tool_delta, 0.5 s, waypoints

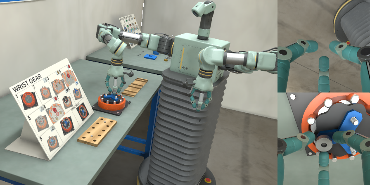R -67 599 1397, 0 100 0, -83 0 -56, 33, tips 0 -24 147, 21 12 146, -21 12 147. L 332 535 1160, 0 100 0, -76 0 66, 21, tips 0 18 146, 16 -9 147, -16 -9 147. Base. Camera 676, 4 39 92, 99 -11 0

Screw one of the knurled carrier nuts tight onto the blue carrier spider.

R501500500500500427501t500500500i501500500m500500500 L500500500500500500499t500500500i500500500m499500500 B500500500
